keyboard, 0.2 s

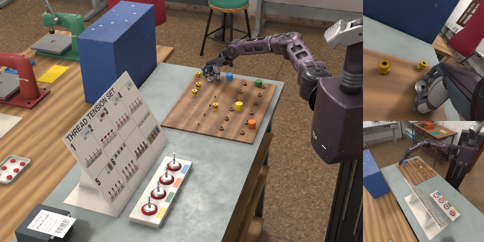R 106 1119 1947, -15 98 -14, -69 0 72, 21, tips 14 16 91, 14 62 92, 6 37 62, -8 34 55, -18 33 50. Base. Camera 1127, -1 57 82, 100 2 0

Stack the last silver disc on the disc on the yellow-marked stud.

> x4 thumb 0 1 0 index 1 -3 0
